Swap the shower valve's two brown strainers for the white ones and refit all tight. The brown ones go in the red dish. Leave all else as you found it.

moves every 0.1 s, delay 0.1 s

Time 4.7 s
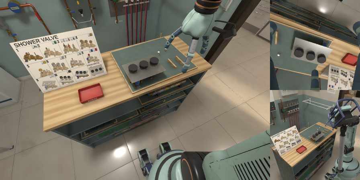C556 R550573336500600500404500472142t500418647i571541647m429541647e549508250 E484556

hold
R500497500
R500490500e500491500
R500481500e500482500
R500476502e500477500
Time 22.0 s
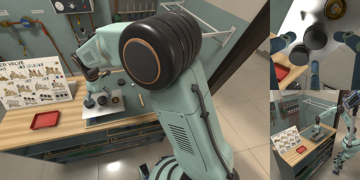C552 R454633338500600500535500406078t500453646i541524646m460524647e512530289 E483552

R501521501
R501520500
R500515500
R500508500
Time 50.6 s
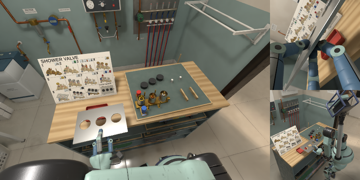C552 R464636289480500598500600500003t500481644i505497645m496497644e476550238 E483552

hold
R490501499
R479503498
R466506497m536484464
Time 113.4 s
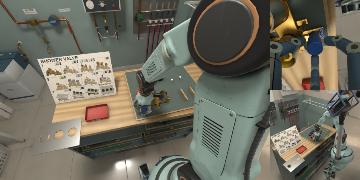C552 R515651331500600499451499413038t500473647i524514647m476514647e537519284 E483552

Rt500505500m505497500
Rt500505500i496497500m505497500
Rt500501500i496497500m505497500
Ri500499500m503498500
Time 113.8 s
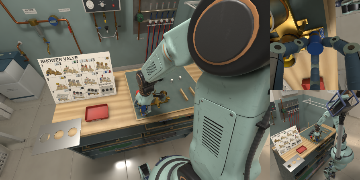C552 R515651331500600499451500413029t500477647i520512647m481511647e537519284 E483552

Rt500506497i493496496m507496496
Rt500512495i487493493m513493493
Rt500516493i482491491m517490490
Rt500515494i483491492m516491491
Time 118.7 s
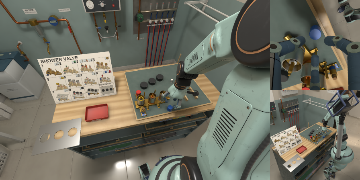C552 R557643338500600500429500430042t500471647i525514647m475515647e551517283 E483552

R453473494499491500500t500504498i495497498m505497498
R441492492499489500500t500505500i496498500m504497500
R435500491499488501500m504498500
R436503490499488501500t500503501i498499501m503498501
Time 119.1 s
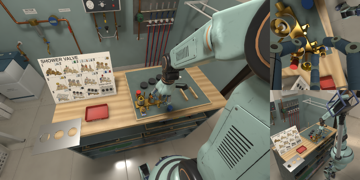C552 R537634335501600500439501421034t500475646i522512646m478512646e547513272 E483552

R445513491500490501500t500501500i498499500m502499500
R460524494500493501500t500506498i492495497m508495497
R478527497499496501500t500503499i497498499m504498499
R492524499t500507498i492495497m508495497
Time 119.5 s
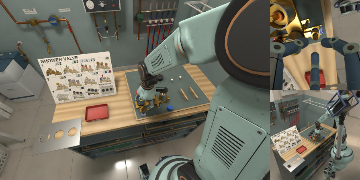C552 R516640332502600500450500414024t500479646i517510645m483510645e541515276 E483552

R499515499t500498502i503502502m497502502
Rt500497502
Rt500496501
hold
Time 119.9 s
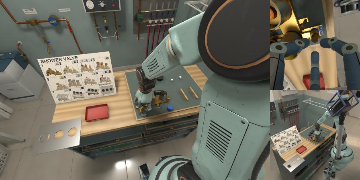C552 R515645331501600499450500413025t500479647i518510646m483510646e539517281 E483552

R500501500
R501508500
R501516500
R501520500m499500500
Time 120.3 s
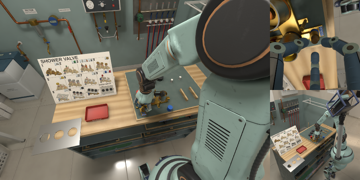C552 R515647331501600499450500413027t500478646i519511647m482511647e538518281 E483552

R501518500
R500510500
hold
R500500500
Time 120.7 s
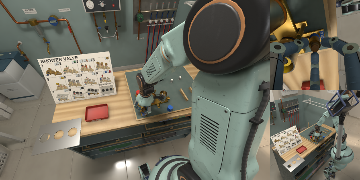C552 R515653331501600499450499413028t500478646i519511647m481511647e536520286 E483552

Rt500504501i495497500m505497500
hold
Rt500505500i495497500m505497500
Rt500506500i495497500m505497500
Rt500506500i495497500m505497500
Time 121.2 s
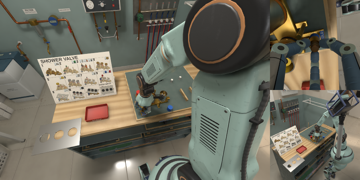C552 R515653331501600499450500413019t500482647i515509647m485508647e536520286 E483552

Rt500506500i495497500m505497500
Rt500503499i496498498m504498498
Rt500506496i491495494m509495494
Rt500510494i486492491m514492491
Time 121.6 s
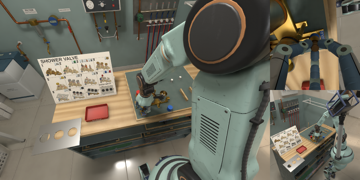C552 R515653331501600499450500413012t500486648i512507648m488507648e536520286 E483552

Rt500511494i486491491m515491491
hold
hold
R500493500m515492491
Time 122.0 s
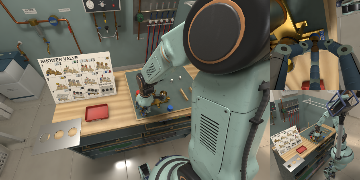C552 R515653331501600499450500413011t500487646i511507646m488507647e536520286 E483552

R500485500
R500476500
R498469500
R487463500500503500500
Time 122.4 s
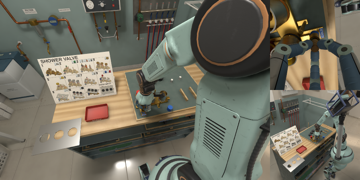C552 R515647331501600499450500413010t500486646i511507646m489506647e538518282 E483552

R473463500500508500500
R456477500500513500500
R443492499500517500500
R437500499499518500500
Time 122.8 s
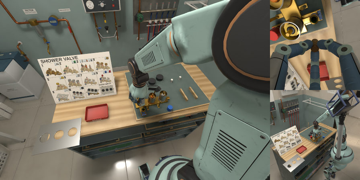C552 R501633331501600500438500421010t500486646i511507646m489507647e536516276 E483552

R435501498499519501500
R436502498500519501500
R437502498500519501500
R436502498500519501500
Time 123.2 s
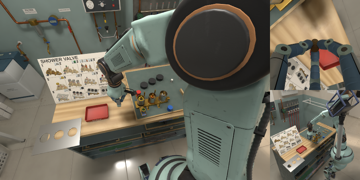C552 R474633330501600500419501441010t500486646i511507646m489507647e523522282 E483552

R435502498500519501500
R436505498500520501500
R441511499500520501500
R458525499500513501500
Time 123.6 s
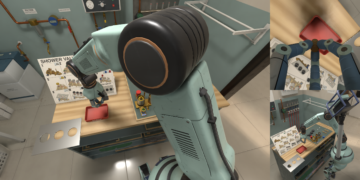C552 R450634329501600499407501464010t500486646i511507646m489507647e511529286 E483552

R477537499
R491535500
R498525500m513491492
R501514500
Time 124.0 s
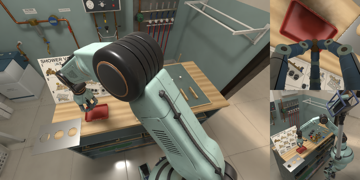C552 R437646329501600499403500475010t500486646i511507646m489507647e500539289 E483552

hold
hold
hold
R500508500
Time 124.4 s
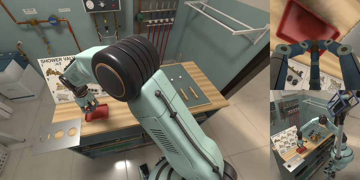C552 R437650329500600499403500475010t500486647i511506646m489506647e499540290 E483552

R500516500
R500522500i487493493
R500523500
R501521500
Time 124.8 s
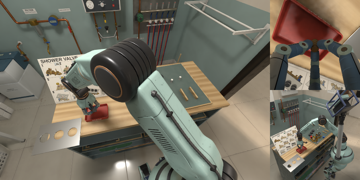C552 R437655329500600499403500475010t500486647i511507646m489506647e497543292 E483552

R501517500
R500509499
hold
R500501500
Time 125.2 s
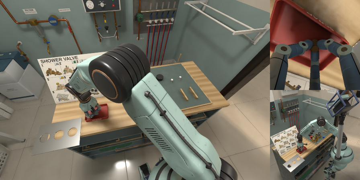C552 R437662329500600499403500475010t500486646i511507646m489506647e495546293 E483552

hold
Rt500508496i490494495m510493494
Rt500503498i497498498m504498498
Rt500499500i501501500m499501500
